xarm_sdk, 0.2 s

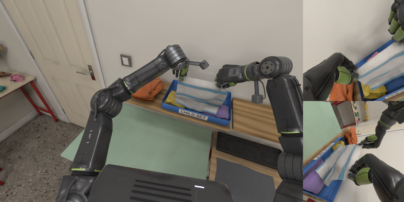R 649 -86 537, 60 0 -80, 0 100 0, 0, tips 19 39 124, 21 56 126, 4 49 126, -12 47 121, -27 49 109. L 652 97 534, 24 0 -97, -97 0 -24, 0, tips 17 -37 125, 25 -51 126, 4 -51 127, -12 -47 121, -28 -50 110. Base. Camera 29 4 923, 69 28 -67, 38 -93 0
right.set_servo_cartesian([648.8, -85.7, 536.7, -179.9, 37.2, -179.8])
right.set_gripper_position(0)
right.move_thumb(18.8, 39.2, 124.3)
right.move_index(21.3, 55.8, 126.0)
right.move_middle(4.1, 48.5, 125.8)
right.move_ring(-12.1, 46.9, 121.4)
right.move_little(-27.3, 49.2, 109.1)
left.set_servo_cartesian([651.9, 97.2, 533.6, -166.1, 0.2, -89.9])
left.set_gripper_position(0)
left.move_thumb(17.2, -36.7, 125.1)
left.move_index(24.7, -51.0, 125.9)
left.move_middle(4.1, -50.9, 126.7)
left.move_ring(-12.1, -47.0, 121.4)
left.move_little(-28.0, -49.5, 109.6)
base.move(0.0, 0.0, 0.0)

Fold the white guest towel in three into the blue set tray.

right.set_servo_cartesian([642.3, -86.1, 531.2, -179.7, 35.0, -179.6])
right.move_thumb(17.3, 60.4, 115.0)
right.move_index(19.6, 42.2, 120.6)
right.move_middle(4.2, 41.7, 122.1)
right.move_ring(-12.0, 46.9, 121.4)
right.move_little(-28.0, 49.4, 109.1)
left.set_servo_cartesian([644.4, 97.4, 527.4, -168.0, 0.3, -89.9])
left.move_thumb(17.1, -61.5, 115.5)
left.move_index(19.6, -36.1, 119.4)
left.move_middle(4.6, -43.3, 122.7)
base.move(0.0, 0.2, 0.0)
